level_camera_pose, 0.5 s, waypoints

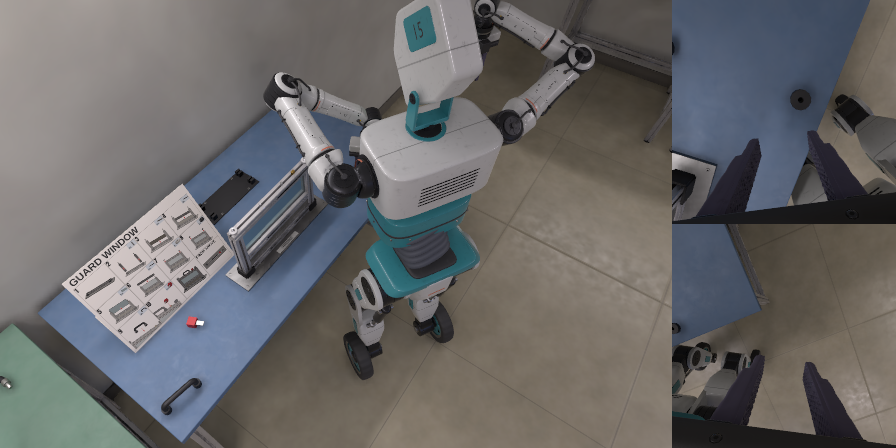R 424 1013 1289, 0 100 0, 91 0 41, 48. L 98 1255 1073, 0 100 -1, 99 0 -14, 58. Base. Camera 2116, -1 82 57, 100 1 0
R606753572500600500591500541048 L524814518500600499599500486058 B500500500

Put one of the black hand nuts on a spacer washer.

L534826527500600500599500490058
